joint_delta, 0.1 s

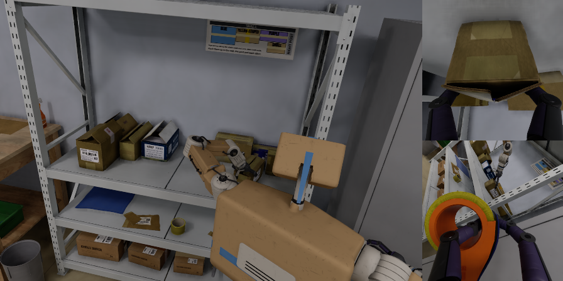R joints 28 60 -44 101 -25 37 78, 404 -173 104, 26 96 -10, 51 -5 86, 20, tips 0 -22 145, 0 14 146. L joints 110 71 -120 100 -40 -24 34, 530 507 92, 69 15 -71, -22 98 -1, 97, tips 0 58 146, 0 -56 147. Torso joints 483. Base. Camera -742 -271 976, 70 57 -43, 66 -75 7

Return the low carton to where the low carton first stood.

R500500500500500500501485t500527488i500462476 L483464506431517533485485t500482500i500528499 B500500500
